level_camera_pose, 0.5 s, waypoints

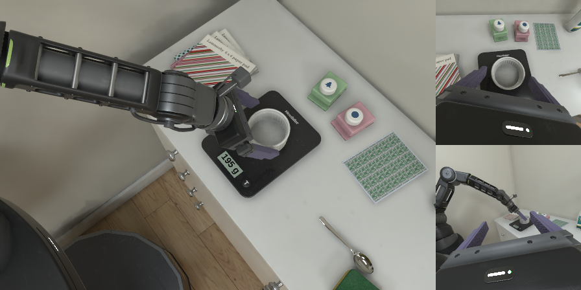R -21 526 -115, -8 7 99, 100 -5 8, 110. L 40 717 328, 55 82 17, 29 1 -96, 110. Camera 795, -6 92 38, 100 7 0
R495631221492507599600495508110 L510679332555582517529501404110

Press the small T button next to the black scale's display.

L503674317526596507521501402072
